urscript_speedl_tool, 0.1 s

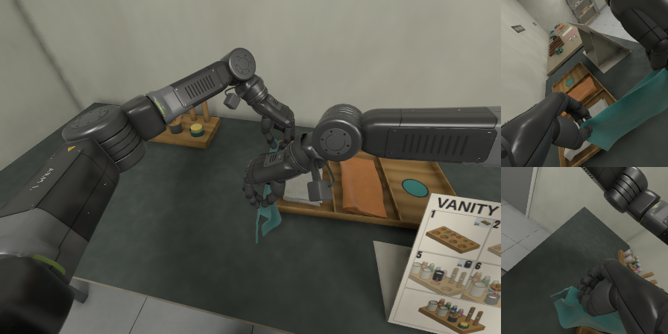R 23 399 289, -2 100 0, -97 -2 25, 0, tips 16 42 122, 22 57 125, 5 54 124, -10 43 56, -22 42 51. L 67 399 479, 2 100 0, -97 2 24, 1, tips 17 -41 122, 25 -59 126, 5 -56 125, -10 -43 56, -22 -42 51. Base. Head 14 43. Camera 591, -1 71 70, 100 1 0

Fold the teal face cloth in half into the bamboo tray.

speedl(in_tool([0.000, 0.000, 0.000, 0.00, 0.00, 0.00]), a=5) # right
rq_move(255) # right
set_thumb([0.000, 0.000, 0.000]) # right
set_index([0.000, 0.000, 0.000]) # right
set_middle([0.000, 0.000, 0.000]) # right
set_ring([0.000, 0.000, 0.000]) # right
set_little([0.000, 0.000, 0.000]) # right
speedl(in_tool([0.000, 0.000, 0.000, 0.00, 0.00, 0.00]), a=5) # left
rq_move(254) # left
set_thumb([0.000, 0.000, 0.000]) # left
set_index([0.000, 0.000, 0.000]) # left
set_middle([0.000, 0.000, 0.000]) # left
set_ring([0.000, 0.000, 0.000]) # left
set_little([0.000, 0.000, 0.000]) # left
set_base([0.220, -0.201, -0.08])
set_head([0.00, 0.00])
